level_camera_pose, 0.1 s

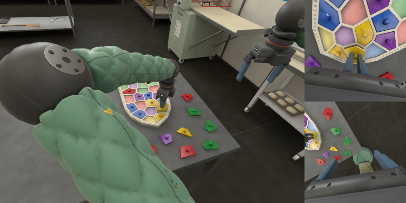R 401 308 472, 0 100 0, 100 0 3, 110. L 98 568 572, 0 100 -1, 42 1 91, 13. Base. Camera 615, 5 69 72, 100 -8 0
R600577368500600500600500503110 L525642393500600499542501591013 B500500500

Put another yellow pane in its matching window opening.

L525643393500600499542500591008
